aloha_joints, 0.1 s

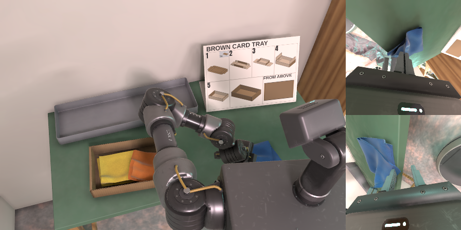R joints 35 43 -90 133 -9 -69 -20, 352 -113 0, 49 35 -80, -65 -46 -61, 40. L joints 81 14 -113 124 -41 -46 64, 397 -21 65, 30 -50 -81, 82 -30 49, 2. Torso joints 806. Base. Camera -242 295 1203, 61 -2 -79, -6 -100 -2
[1.405, 0.253, -1.978, 2.166, -0.709, -0.798, 1.111, 0.02, 0.618, 0.749, -1.578, 2.320, -0.151, -1.205, -0.352, 0.36, 0.806, 0.000, 0.000, 0.000]

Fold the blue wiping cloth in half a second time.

[1.405, 0.253, -1.978, 2.165, -0.708, -0.796, 1.110, 0.00, 0.667, 0.739, -1.609, 2.315, -0.225, -1.206, -0.252, 0.28, 0.806, 0.000, 0.000, 0.000]
